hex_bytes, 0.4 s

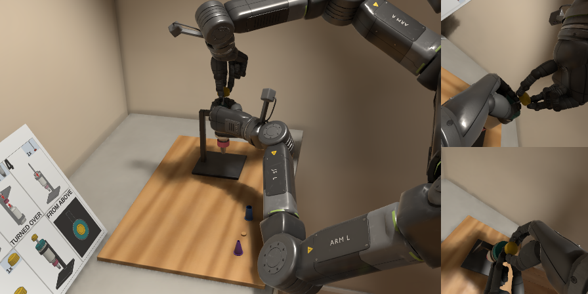R 4 458 1100, 0 100 -1, 32 1 95, 24, tips 16 27 124, 24 66 125, 7 66 125, -11 43 56, -22 41 51. L 1 488 1094, -8 0 100, 100 0 8, 0, tips 15 -37 124, 16 -53 125, 6 -45 63, -10 -43 56, -22 -41 51. Base. Camera 700, 0 49 87, 100 1 0

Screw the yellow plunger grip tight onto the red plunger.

800800800800800800B527F375282C81186E81D801852811800800800800800800800800800800800800FEE800800800800800800800800800800800800800800800800800800
